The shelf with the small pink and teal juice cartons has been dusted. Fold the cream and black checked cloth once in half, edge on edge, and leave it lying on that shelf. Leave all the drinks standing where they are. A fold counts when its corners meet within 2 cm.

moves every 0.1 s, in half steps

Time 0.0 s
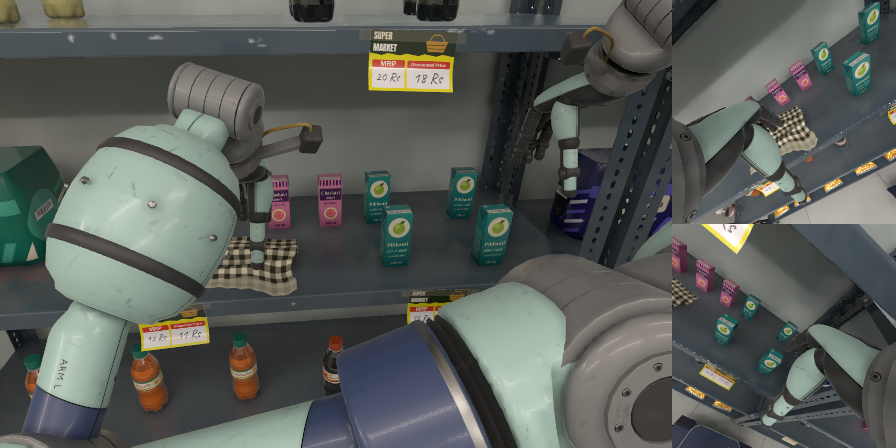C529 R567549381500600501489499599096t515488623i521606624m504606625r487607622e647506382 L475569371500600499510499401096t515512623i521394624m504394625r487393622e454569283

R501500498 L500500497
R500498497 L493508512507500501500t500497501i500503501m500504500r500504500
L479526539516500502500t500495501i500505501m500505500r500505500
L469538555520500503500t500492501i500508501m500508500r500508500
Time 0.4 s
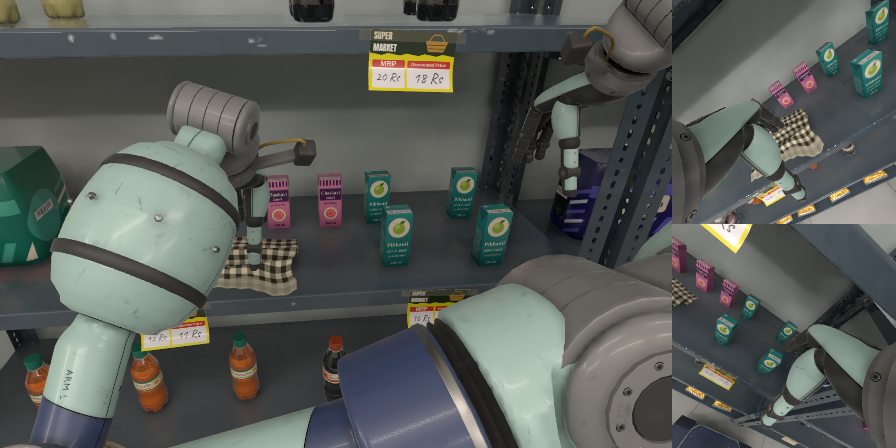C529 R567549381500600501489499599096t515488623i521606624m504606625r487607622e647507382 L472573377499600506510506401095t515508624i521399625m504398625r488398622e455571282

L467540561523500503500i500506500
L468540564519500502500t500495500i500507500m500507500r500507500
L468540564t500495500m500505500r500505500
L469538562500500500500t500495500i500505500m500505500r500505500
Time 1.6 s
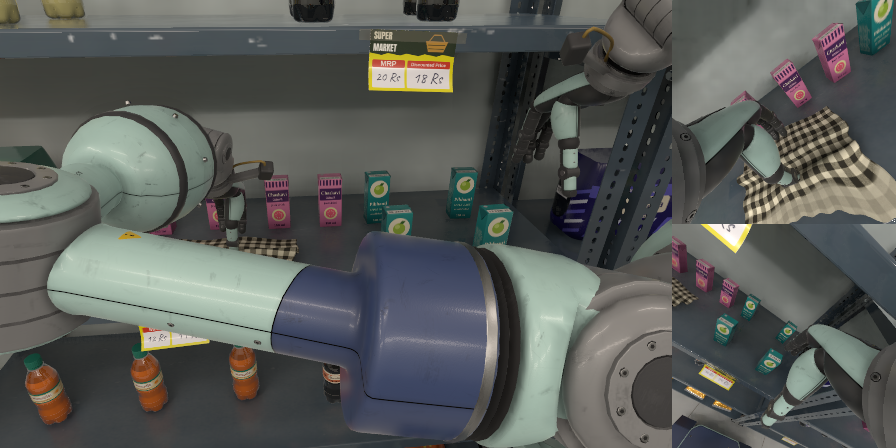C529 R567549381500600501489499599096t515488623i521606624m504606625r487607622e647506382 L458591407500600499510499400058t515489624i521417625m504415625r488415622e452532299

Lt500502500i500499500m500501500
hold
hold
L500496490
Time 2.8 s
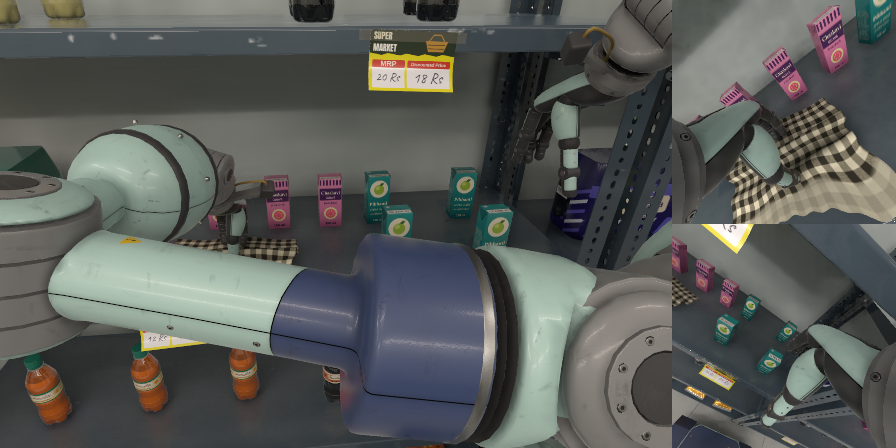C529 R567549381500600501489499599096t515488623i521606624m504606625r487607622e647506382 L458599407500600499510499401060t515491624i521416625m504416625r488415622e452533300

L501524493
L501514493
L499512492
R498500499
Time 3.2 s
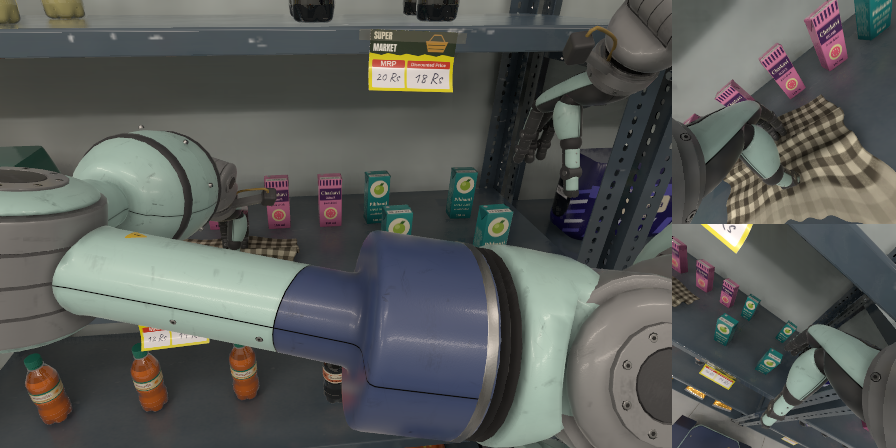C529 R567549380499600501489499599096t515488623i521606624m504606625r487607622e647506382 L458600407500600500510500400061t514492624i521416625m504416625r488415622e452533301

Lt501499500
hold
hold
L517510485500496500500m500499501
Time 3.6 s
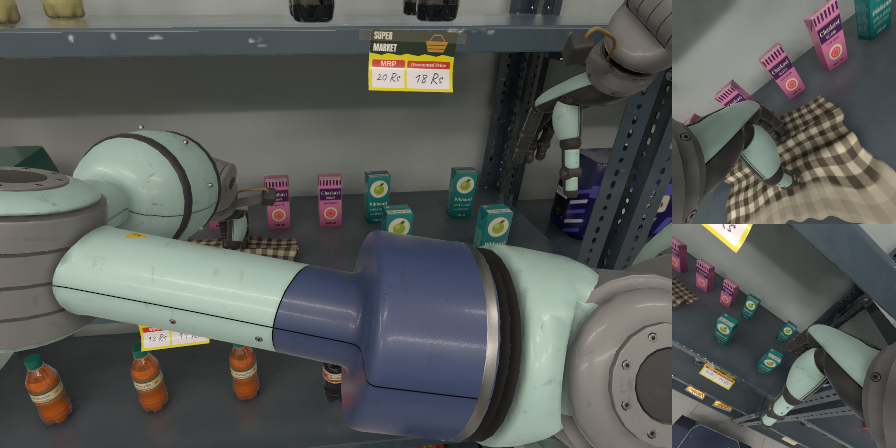C529 R567549380500600501489499599096t515488623i521606624m504606625r487607622e647507382 L458600407500600500510500401061t514492624i521416625m504416625r488415622e452533301

L533510480500494500500t501498501m500498501
L543510478498494499500t503498501i501499500
L543510478498494499500
L543510478500494500500t505500500
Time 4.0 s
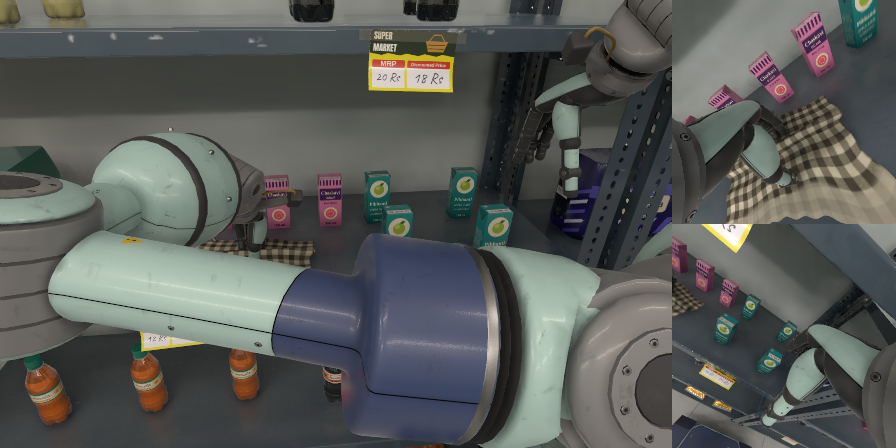C529 R567549380500600501489499599096t515488623i521606624m504606625r487607622e647507382 L467600405499600500514500401060t512489624i522415625m504414626r488415622e452533299

L543508478500492500500t505500500i499500500
L545508479500492497500t506501500m500501500
L545508479500494497500
L545508479498494499500
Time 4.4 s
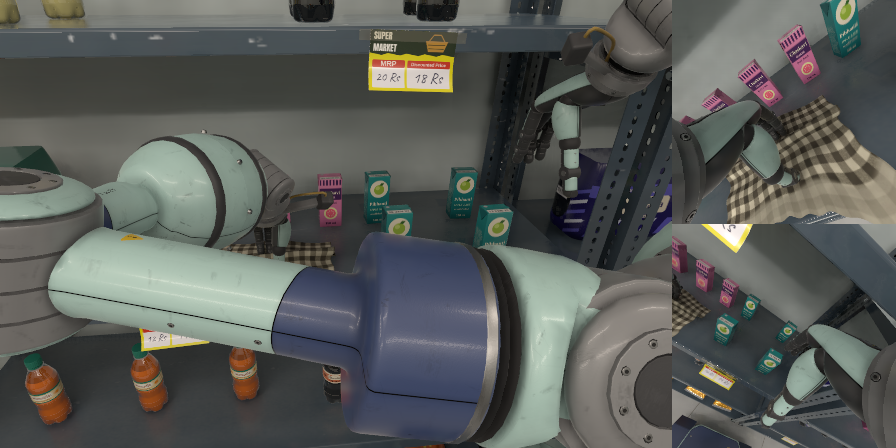C529 R567549381500600501489499599096t515488623i521606624m504606625r487607622e647507382 L477600402500600500518500402059t515489624i521415625m504415625r488415622e452533300

L540506481500494500500t504502501m500501500
L525506484
Lt502502501
Lt502502500
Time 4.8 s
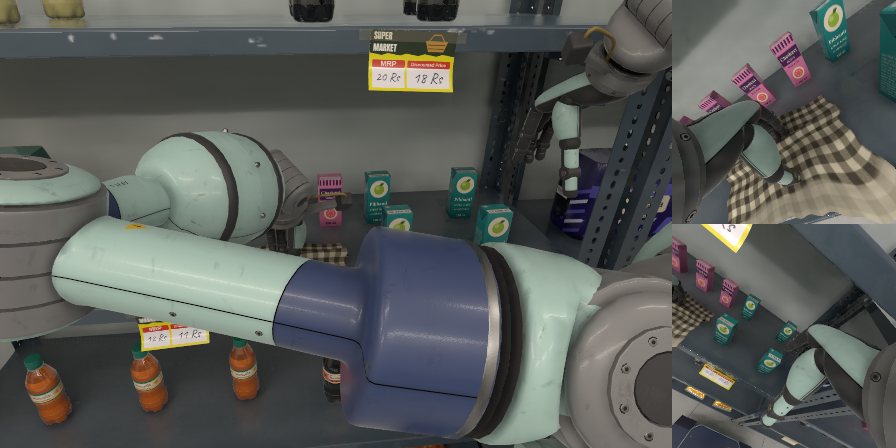C529 R567549381500600501489499599096t515488623i521606624m504606625r487607622e647507382 L481600401500600500520500402059t516490625i521415625m504416625r488415622e452531301

hold
hold
R486498489506494502500t500502500i500499500r500498500e498492496 L499508489500498500500
R472498480513490503500t500507502i500496501m500498500r500497500e491474485 L498506486t501502500
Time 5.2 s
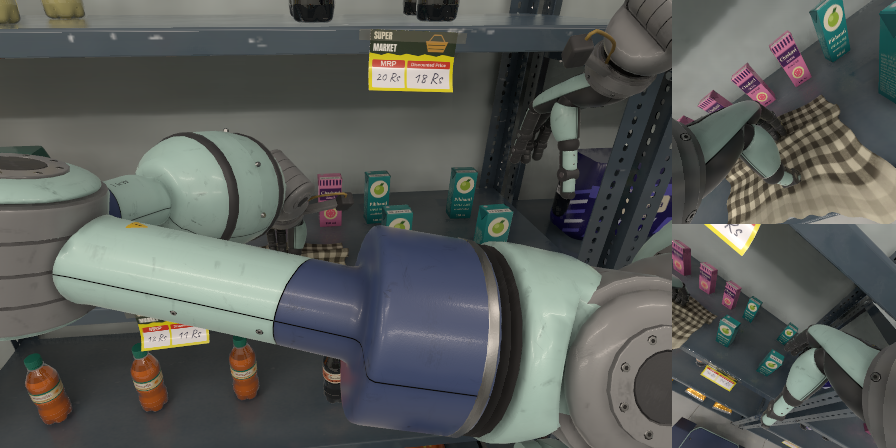C529 R565549380499600503487496599096t515489623i521605625m504606625r487605622e646505381 L482600400500600500520500402060t516490624i521415625m504416625r488415622e452531301

R466498478518488504500t500502501i500498501m500497500e486466479 L497496485t501502500
R465500480518488504500t500502501i500498501m500499500e485470480 L496482486
R464500481515488504500r500498500e482482488 L495462491t499501500
R465500483515488504500i500497500m500498500 L494448488t498499500
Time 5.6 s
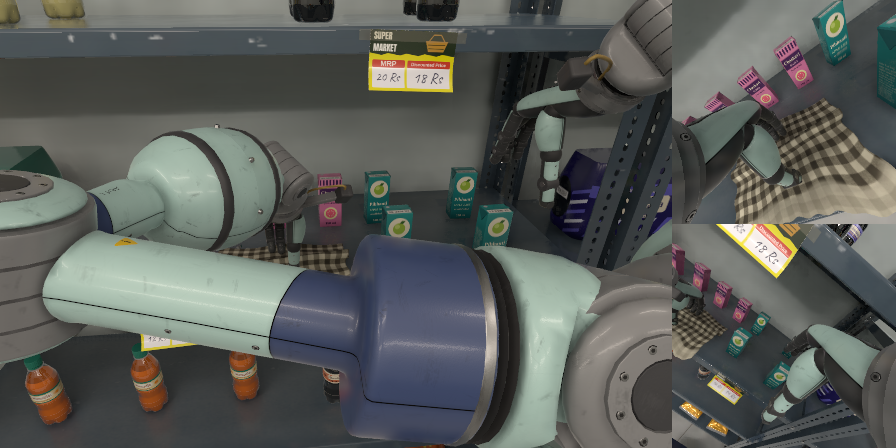C529 R557549377496599515478484596096t515492624i521602625m504605625r488603622e641497376 L481595399500600500520500402062t517492624i521415625m504416625r488415622e452533298

R464500484516488505500i500499500m500499500r500497500 L491452480507500501500e497518485
R463502486516488505500t500509502i500497501m500497500r500497500 L488464473513500503500e493560474
R467502487513490503500t500501500i500499500m500499500r500499500 L487478464516502502500
R475500490510492503500t500501500i500497500m500496500r500498500 L487488462519502502500
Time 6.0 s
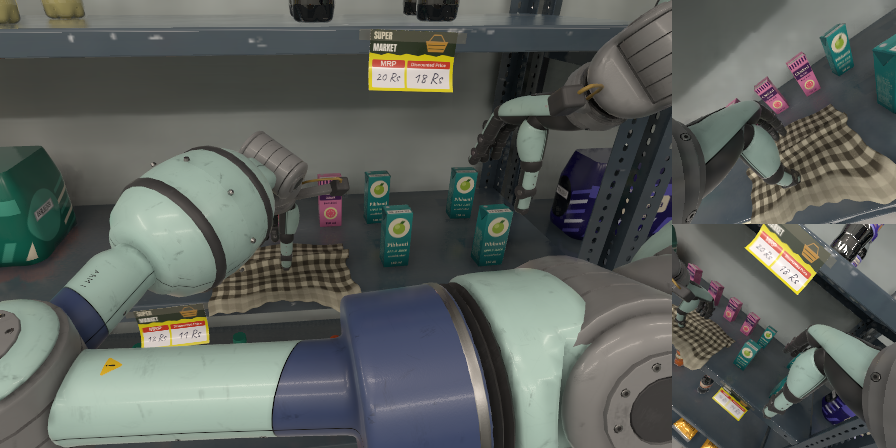C529 R551550375492597524472475593089t515497626i521600626m504602625r488600622e635496374 L479589396499600508520508402061t515491625i521415625m504416625r488415622e451551290

R478500493510492503500t500508501i500494501r500499500e491498498 L487492462519502502500e516594464
R475500493510492503500t500498499i500506498m500499500e488494493 L484494452520502503500e524580450
R467502490513490503500t500500499i500506498m500497500r500498500 L475492435525504504500e542594431
R460504489515488504500t500498499m500496500r500497500 L465492421529504505500e562608419
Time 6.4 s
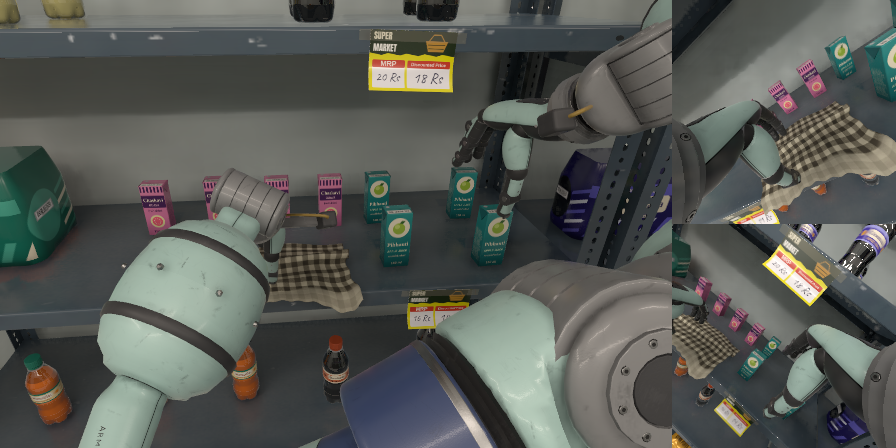C529 R544551374488594532466465587085t515497625i521596627m504598625r488598622e631493371 L474587384496596527517527405061t515491625i521415625m504416625r488415622e459578276

R457506489517488508500 L461494421532504505500e574596416
R458508495518488512500t500502500i500501498m500497500r500497500 L462496432532504505500
R457514496518488512500t500503500i500503499m500499500 L464498446532502505500
R454518500518488512500t500513501i500499500m500496500e473528512 L467502461532502505500
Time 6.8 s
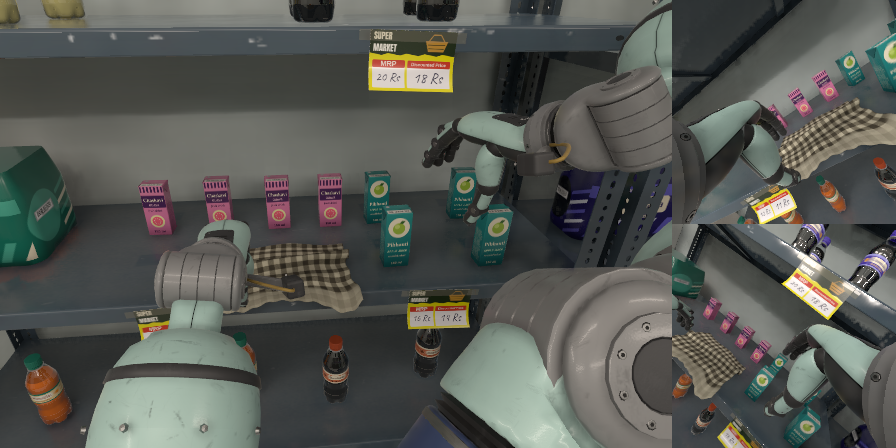C529 R534553373478588543461452579081t515500625i521597626m504595625r488595622e624495369 L466586372493587549514550414061t515491625i521415625m504416625r488415622e477597258

R453522501520488511500t500500499i500503499m500498500r500499500e473546522 L469510478532504505500
R453526504520488511500t500500499i500498499m500497500r500498500e472564532 L473520489532504505500
R451530504518488509500m500499500r500498500e473578537 L476534491529504505500
R451530507517488511500t500501500i500497499m500498500r500497500e476586537 L478542493529504505500
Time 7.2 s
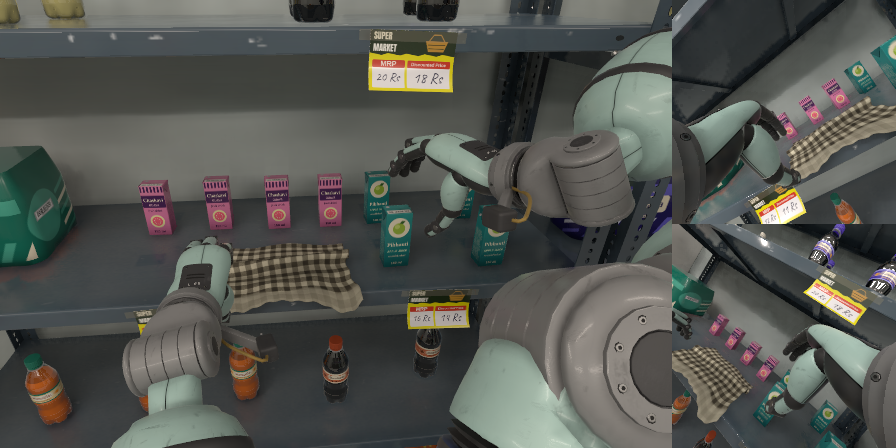C529 R523558375467579551459439568077t515502624i521595625m504592625r488593622e616505373 L460590371492573568509568427061t515491625i521415625m504416625r488415622e490604250

R450532509518488512500t500501500i500496500e480592535 L479550494530504504500
R447534509520486511500t500502500i500495500m500498500r500497500e482592529 L478558493530502504500e549546518
R449534510520488511500t500508501i500496501m500498500e484582520 L479562494529500505500e573580555
R457530509515490510500t500501500i501500500m500499500r500499500e483540505 L487554497525502504500e573582573
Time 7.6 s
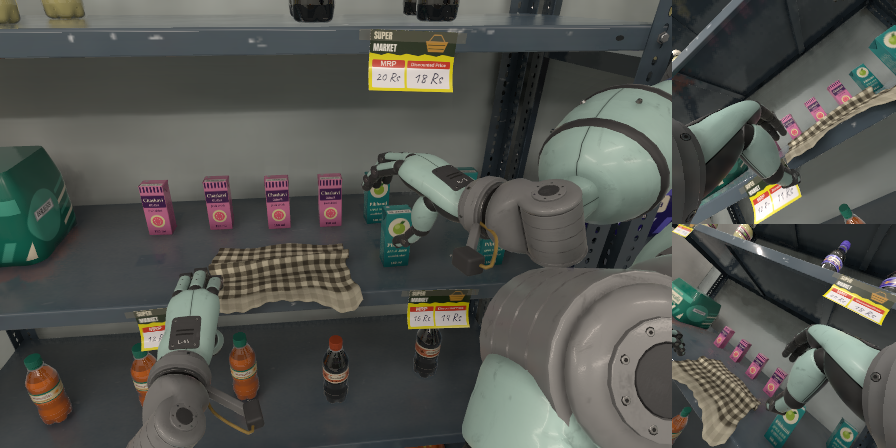C529 R515562376460572556458431559068t515507625i521590626m504590625r488590622e610519377 L456601371491556582507583444061t515491625i521415625m504416625r488415622e504614252

R499500507500500500500t500501500i501500500 L504482501491500498500e455468490
Rt500504500i500497500m500499500
Rt500510500i500493500m500497500
Rt500513500i499492500m500495500
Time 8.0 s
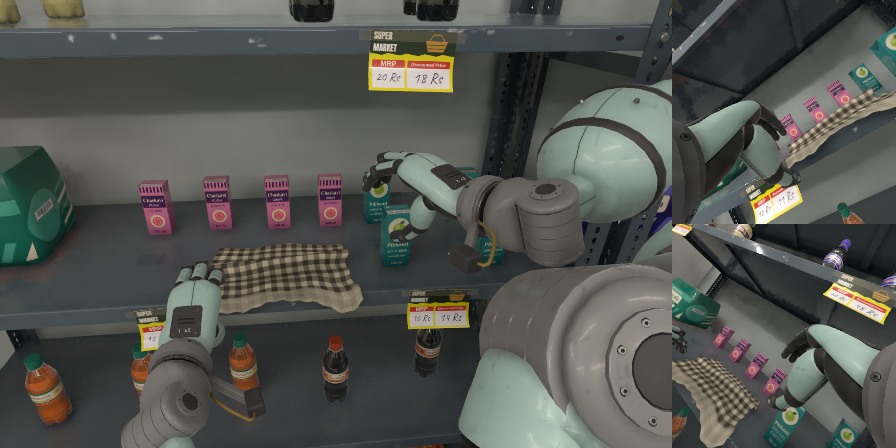C529 R515563377460572556458431559060t515513625i521586626m504588625r488590622e611519377 L457598371492562578508579439061t515491625i520415625m504416625r488415622e500610249

Ri500493500
Rt500490500i500504500m500502500r500499500 L500500497
Rr499500500
Ri500506500
